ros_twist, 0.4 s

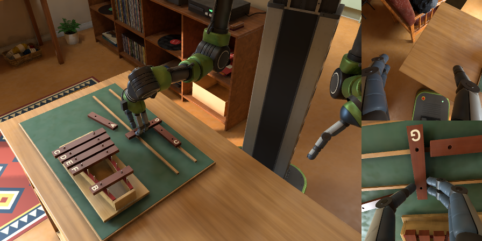R 465 -365 47, -1 -1 -100, 32 95 -1, 21, tips 0 -20 146, 12 18 146, -12 19 146. L 491 260 237, 59 6 -81, 10 -100 0, 126, tips 0 75 145, 12 -74 147, -12 -74 147. Base. Camera 1075 168 752, -66 -38 -65, -50 86 0

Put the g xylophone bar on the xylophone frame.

right_twist: {linear: {x: 0.000, y: 0.000, z: -0.003}, angular: {x: 0.00, y: 0.00, z: 0.00}}
right_gripper: {position: 0.016}
right_thumb: {thumb_x: 0.000, thumb_y: 0.013, thumb_z: -0.001}
right_index: {index_x: 0.000, index_y: -0.011, index_z: 0.000}
right_middle: {middle_x: 0.000, middle_y: -0.008, middle_z: -0.001}
left_twist: {linear: {x: 0.000, y: 0.000, z: 0.000}, angular: {x: 0.00, y: 0.00, z: 0.00}}
left_gripper: {position: 0.126}
left_thumb: {thumb_x: 0.000, thumb_y: 0.000, thumb_z: 0.000}
left_index: {index_x: 0.000, index_y: 0.000, index_z: 0.000}
left_middle: {middle_x: 0.000, middle_y: 0.000, middle_z: 0.000}
cmd_vel: {linear: {x: 0.000, y: 0.000}, angular: {z: 0.000}}
